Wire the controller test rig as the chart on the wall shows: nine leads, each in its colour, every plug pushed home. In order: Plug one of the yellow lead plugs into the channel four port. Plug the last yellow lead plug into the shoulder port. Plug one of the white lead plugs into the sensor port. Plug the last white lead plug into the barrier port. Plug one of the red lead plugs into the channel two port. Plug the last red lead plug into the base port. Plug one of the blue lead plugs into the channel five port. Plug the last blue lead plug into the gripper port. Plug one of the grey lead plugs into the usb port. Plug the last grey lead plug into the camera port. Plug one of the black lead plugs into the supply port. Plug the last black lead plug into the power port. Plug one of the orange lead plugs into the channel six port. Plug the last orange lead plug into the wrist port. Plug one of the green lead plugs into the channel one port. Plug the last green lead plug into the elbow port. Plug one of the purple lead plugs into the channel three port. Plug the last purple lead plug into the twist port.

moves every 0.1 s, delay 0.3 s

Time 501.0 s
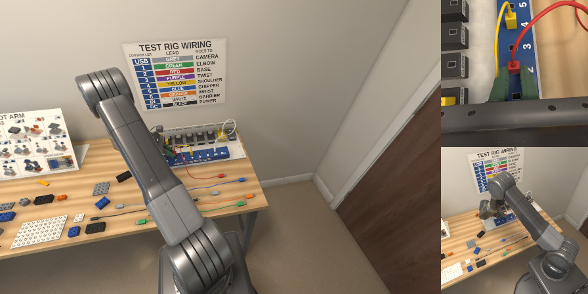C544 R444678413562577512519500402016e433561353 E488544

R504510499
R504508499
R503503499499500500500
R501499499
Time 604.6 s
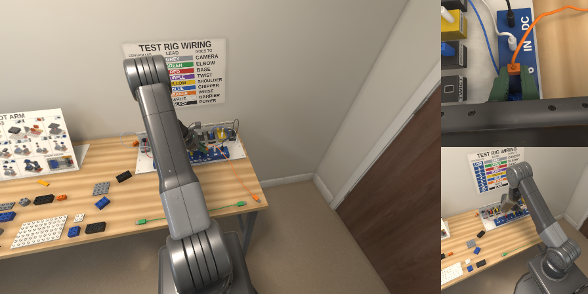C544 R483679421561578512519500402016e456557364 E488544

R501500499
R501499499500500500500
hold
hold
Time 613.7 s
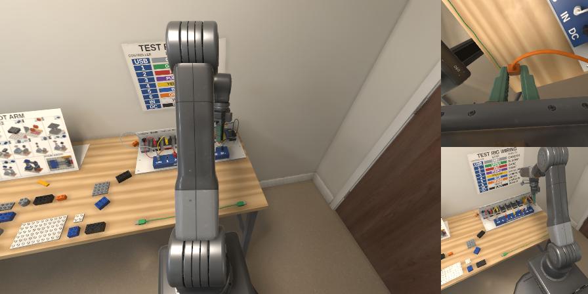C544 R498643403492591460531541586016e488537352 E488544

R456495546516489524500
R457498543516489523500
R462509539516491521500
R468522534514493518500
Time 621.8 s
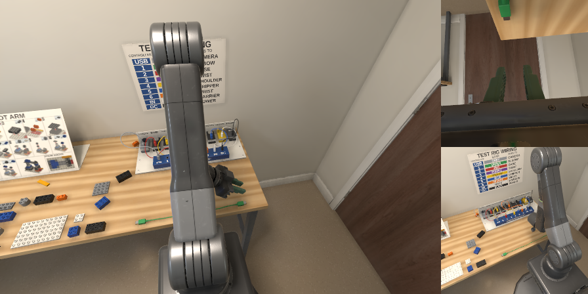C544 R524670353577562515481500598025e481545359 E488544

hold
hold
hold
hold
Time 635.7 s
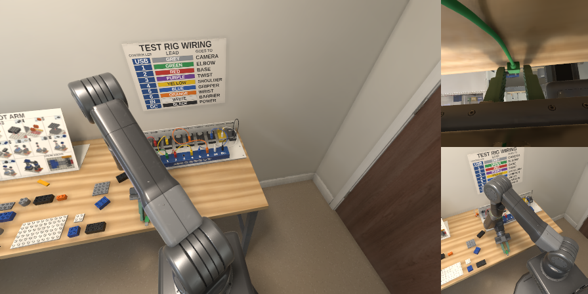C544 R428689334510562422599500513025e428564351 E488544

hold
R501499500500500500475
hold
hold
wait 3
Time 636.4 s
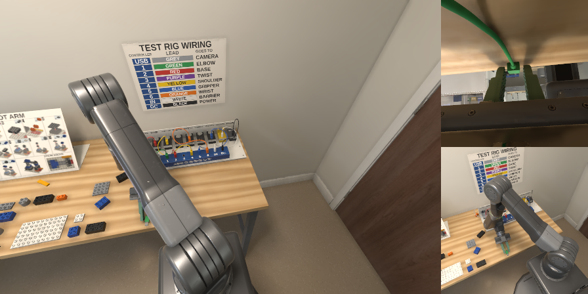C544 R428689334510562422599500513025e428564352 E488544

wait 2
R501487500
R501473500
R501460499
R501453498
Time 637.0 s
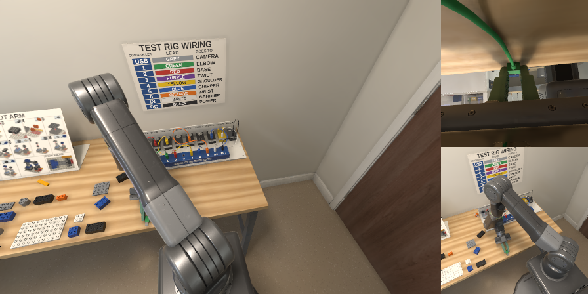C544 R428687334510561422599500513016e429563351 E488544

R502447500500500499500
R504445504501501498500
R505449516505503493500
R505456529509505488500
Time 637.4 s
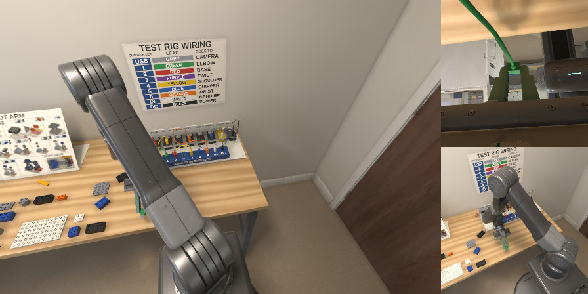C544 R428668334510562422599499513016e436547342 E488544

R506469543514508482500
R508481553518511478500
R509489559520513477500
R509492561522514477500
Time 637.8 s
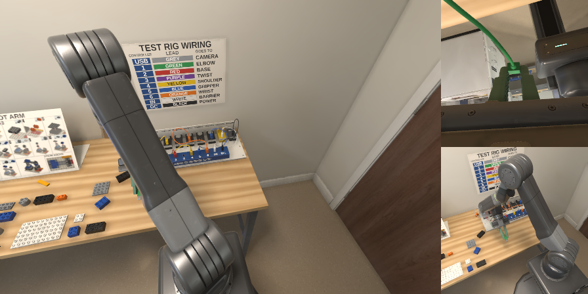C544 R430650346516570430598482504016e445536335 E488544

R509495560523515478500
R509496559524515480500
R509496559525515481500
R508496560526515482500
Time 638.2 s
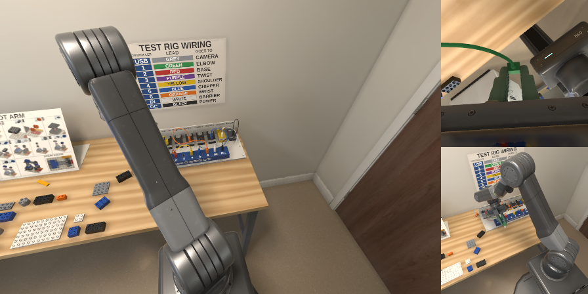C544 R434646372529581449585454474016e446537337 E488544

R509495560527516483500
R510494560527516485500
R511495561528516486500
R511497561529516487500
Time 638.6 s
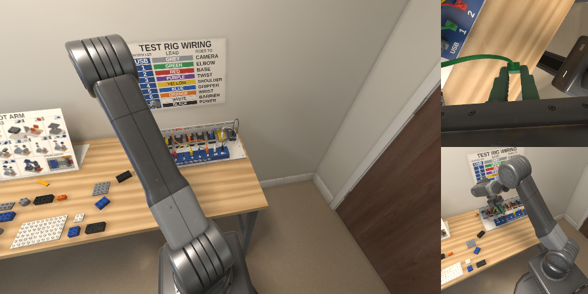C544 R436644394540586469565449443016e445541341 E488544

R510499560530516489500
R509501557530515490500
R510513550526512492500
R509527540521509495500
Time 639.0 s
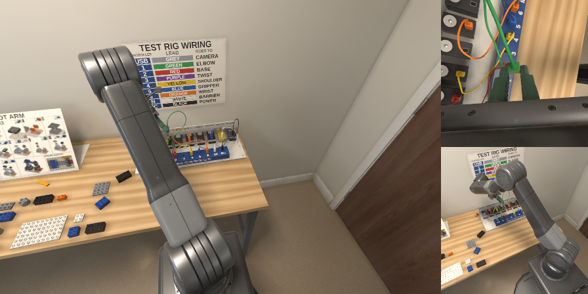C544 R441642423554584495535473410016e443550350 E488544

R506539524513505497500
R503546509506502499500
R502550500
R502548497
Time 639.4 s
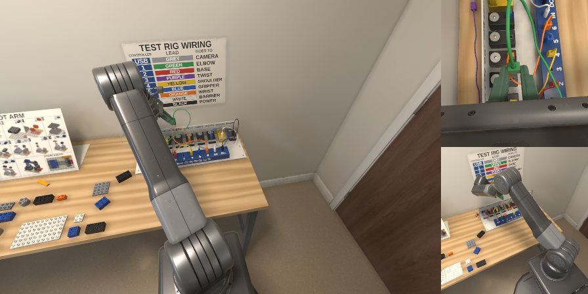C545 R444651439561578511519498402016e440562358 E488544

R500537498
R499524499
R499511499
hold
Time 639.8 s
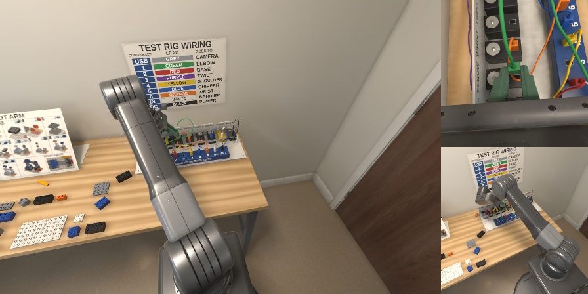C544 R445669439562578512519500402016e438570362 E488544

hold
hold
R501500499
R501501499
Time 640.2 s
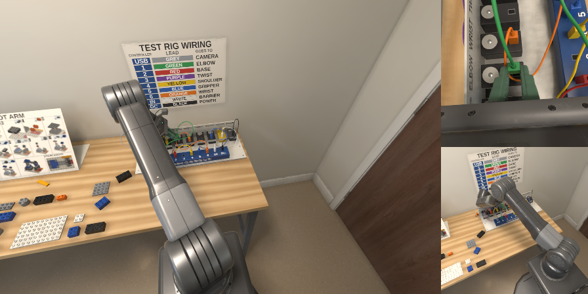C544 R444674439562578512519500402016e436574364 E488544

R501503498
R501504498
R501504498
R501505499
R501506499
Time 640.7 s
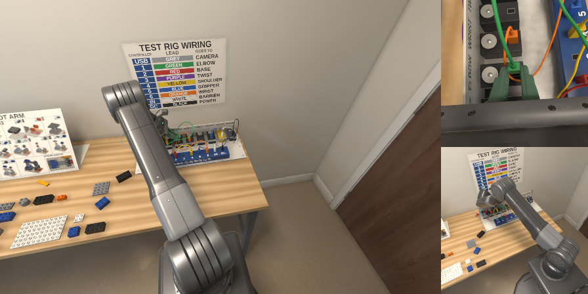C544 R444675439562578512519500402016e436574364 E488544

R501506499
hold
hold
hold
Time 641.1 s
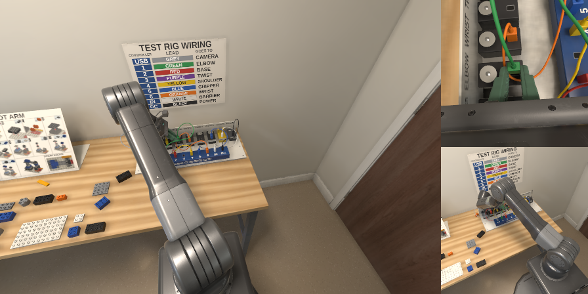C544 R444677439562578512519500402016e436576365 E488544

hold
R502505499
R503508499
R504511499500500501500
R505513499499500502500
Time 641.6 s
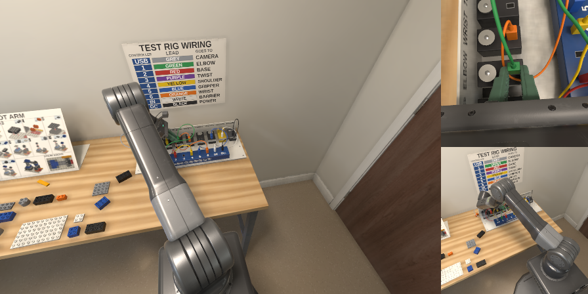C544 R444678439562578512519500402016e436576365 E488544

R505510499
hold
R504505499
R503501499500501500500
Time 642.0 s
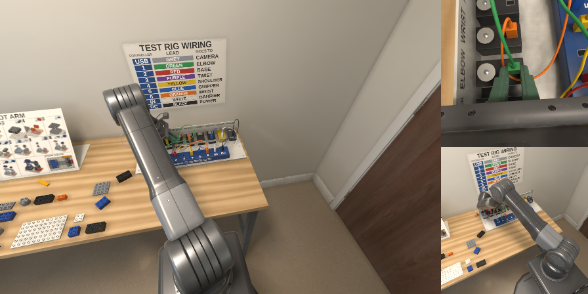C544 R444679440561578513520500402016e436577366 E488544

R503500499
R503500499500500500500
hold
hold
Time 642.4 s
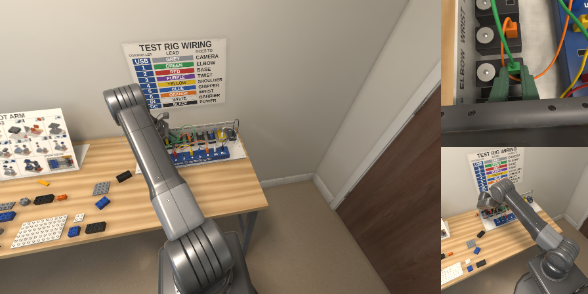C544 R444679439562578512519500402016e436577365 E488544

R503500499500500500514
R503500499500500500509
hold
hold
hold
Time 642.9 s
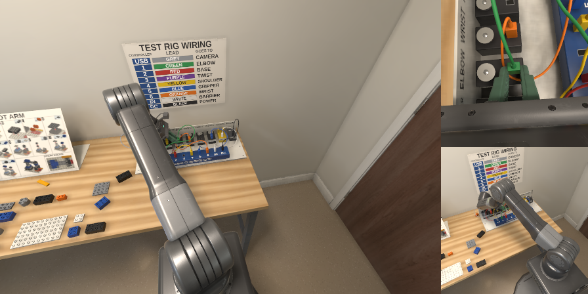C544 R444679439561578513520500402016e436577365 E488544

hold
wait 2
R501496499
R500493499500500501475
hold
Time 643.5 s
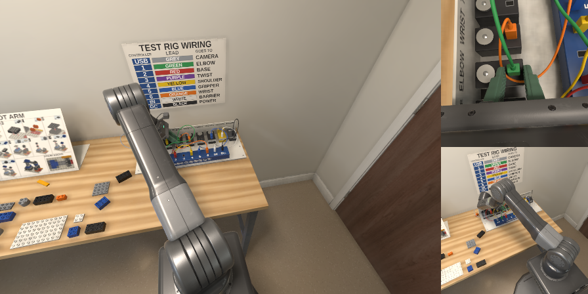C544 R444679439561578512519500402025e436577365 E488544

R501498499
hold
hold
hold
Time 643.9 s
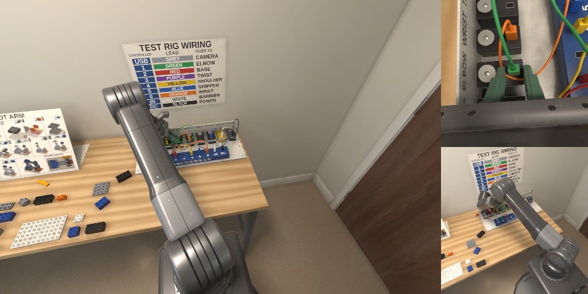C544 R444678439561579512520500402025e436575365 E488544

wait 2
R502502499
R502505500499500501500
R502507500
R502508500
hold
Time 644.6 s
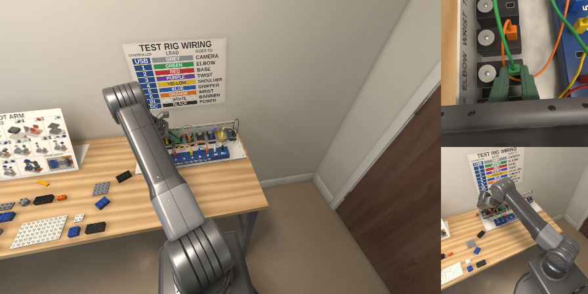C544 R444678439561578513520500402016e436575365 E488544

R503508500500500502500
R502506500
R502505500500500501500
R502504500
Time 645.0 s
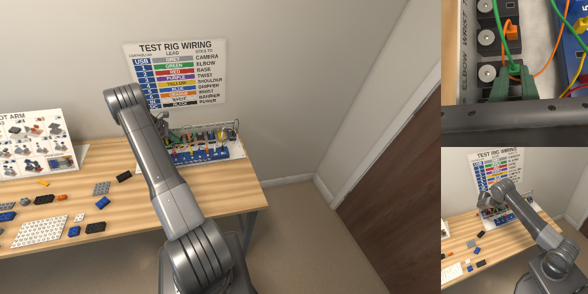C544 R444678440561578512519500402016e436576366 E488544

hold
hold
R502504500499500501514
R502504500500500501509
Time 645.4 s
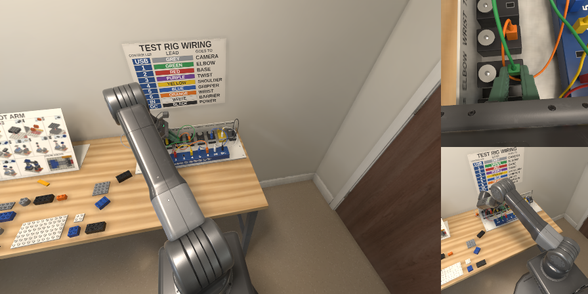C544 R444678440561578512519500402016e436576365 E488544

R502504500500500501500
hold
hold
R501498498
hold
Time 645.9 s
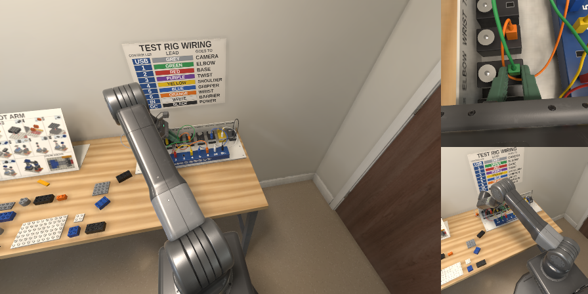C544 R444679439561578512519500402025e436577365 E488544

hold
hold
R495487499
R489473498500500502500
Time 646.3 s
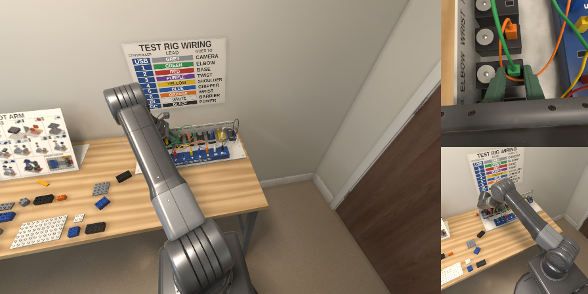C544 R444679439561579512519500402025e436576365 E488544

R483459496499500508500
R480451494497500515500
R478445493495500522500
R479444493494499528540
R484448498492492528540
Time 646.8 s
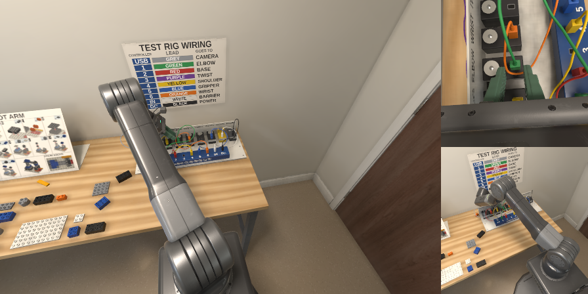C545 R439666438554583511519500402025e438565359 E488544

R491456503491483524540
R502471508492474515540
R513483512494468508531
R519492513495466504500
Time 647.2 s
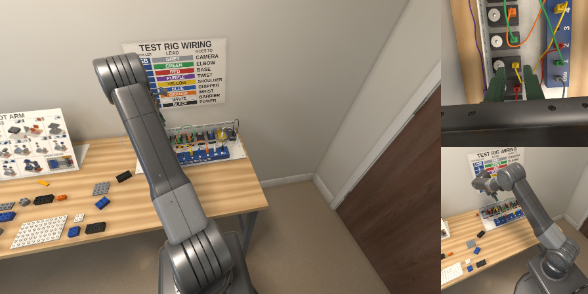C544 R430644437519598505528499404026e449550354 E488544

R520495513497465502500
R519496512498465502500
R519495513498465502500
R519494514498465502500
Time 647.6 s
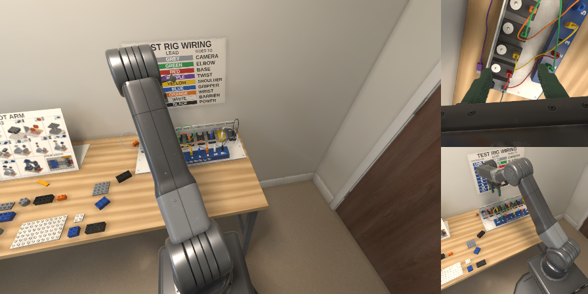C544 R435637442506600501568496427066e455550356 E488544

R518495514498465502500
R518494514499465502500
R519494513500466502500
R515495510500473501500
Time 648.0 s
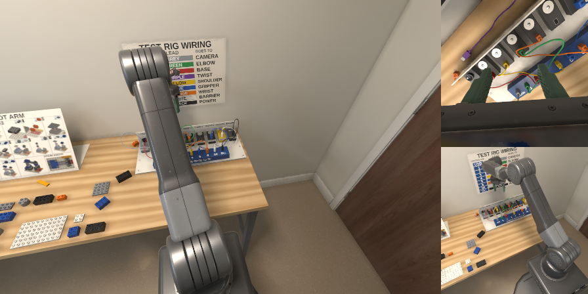C544 R443635448503600501596497471066e459552360 E488544

R509496506500482501500
R503497503500492500500
R501498500500498500500
R500500499
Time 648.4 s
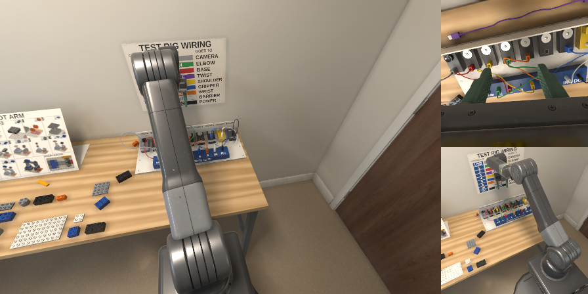C545 R450634453500600500599500515066e462554363 E488544

hold
B501500500
B509500500
B522499500
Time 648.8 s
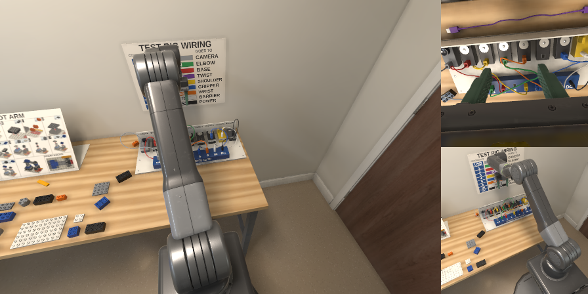C544 R450633454500600500598500519066e462555364 E488544

B530499500
B527499500
B514500499
hold
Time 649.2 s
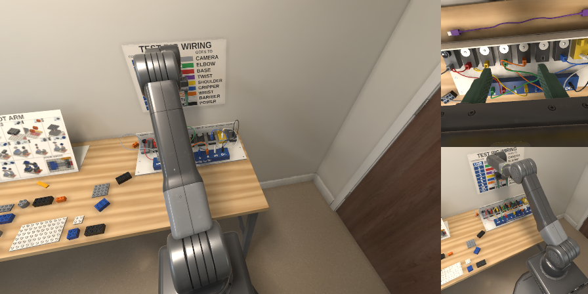C544 R450633455500600500598500519066e462555367 E488544

hold
hold
hold
hold
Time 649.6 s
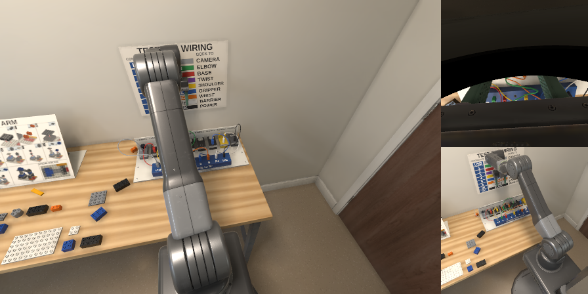C545 R450633453500600500598500519066e463554363 E488544

hold
hold
R491501497500508500460
R480504495499518500460
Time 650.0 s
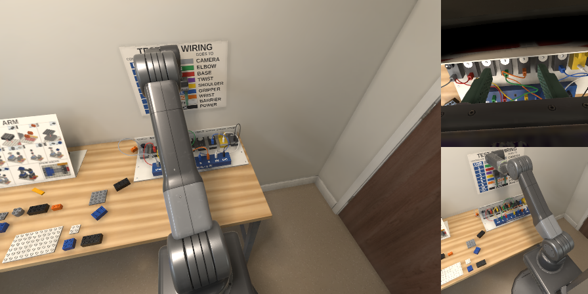C545 R450633454500600500598500519066e462555364 E488544

R470507493499527500460
R465508492499534499469
R462507491499537499500
R461507490499537499500
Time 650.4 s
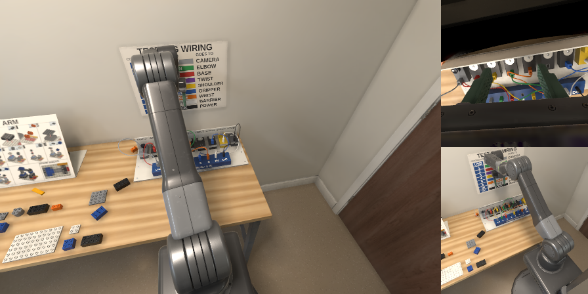C544 R446634453500600500600500506056e460556364 E488544

R461508490499537499500
R461509492499537499500
R462512492499537499500
R462517492500536499500
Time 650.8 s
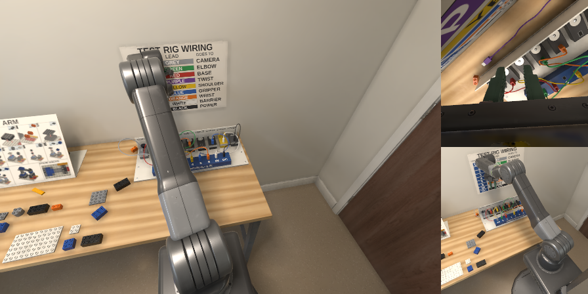C544 R428638449501600497586498450025e450560363 E488544

R464525492500534499500
R469533493500529499500
R480542495499519499500
R490548497500510500500
